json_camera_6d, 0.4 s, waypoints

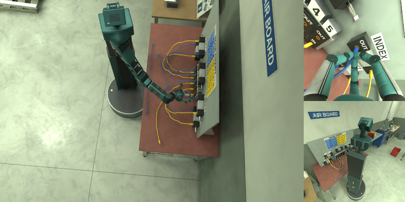R 328 -26 1999, 93 18 31, 10 69 -72, 4, tips 0 -12 153, 7 4 151, -10 6 152. Base. Camera 2122, 3 -30 -95
{"arm": {"position": [0.328, -0.026, 1.999], "rotation": [0.340, -0.702, -0.626, 0.105, 0.689, -0.717], "gripper": 0.004, "thumb": [0.000, -0.012, 0.153], "index": [0.007, 0.004, 0.151], "middle": [-0.010, 0.006, 0.152]}, "base": [0.000, 0.000, 0.000]}

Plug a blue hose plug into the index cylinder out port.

{"arm": {"position": [0.336, -0.027, 1.998], "rotation": [0.340, -0.702, -0.625, 0.105, 0.689, -0.717], "gripper": 0.002, "thumb": [0.000, -0.010, 0.152], "index": [0.008, 0.004, 0.151], "middle": [-0.009, 0.005, 0.151]}, "base": [0.000, 0.000, 0.000]}
